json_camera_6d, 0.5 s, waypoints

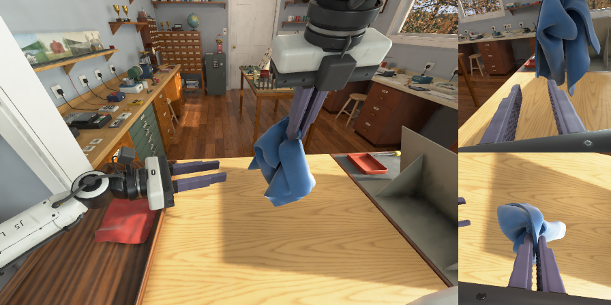R 132 -41 344, 5 59 81, 100 -8 -1, 6. L -29 48 451, 91 -10 41, 40 54 -74, 40. Base. Head -22 36. Camera 539, 0 -81 -59
{"right": {"position": [0.132, -0.041, 0.344], "rotation": [-0.065, -0.806, 0.588, 0.996, -0.084, -0.005], "gripper": 0.006}, "left": {"position": [-0.029, 0.048, 0.451], "rotation": [0.146, -0.836, -0.529, 0.395, 0.540, -0.743], "gripper": 0.040}, "base": [0.000, 0.000, 0.000], "head": [-0.385, 0.627]}

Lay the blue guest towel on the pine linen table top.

{"right": {"position": [0.132, -0.041, 0.344], "rotation": [-0.062, -0.806, 0.589, 0.997, -0.082, -0.007], "gripper": 0.004}, "left": {"position": [0.069, 0.030, 0.484], "rotation": [0.117, -0.831, -0.543, 0.383, 0.542, -0.748], "gripper": 0.024}, "base": [0.000, 0.000, 0.000], "head": [-0.384, 0.628]}
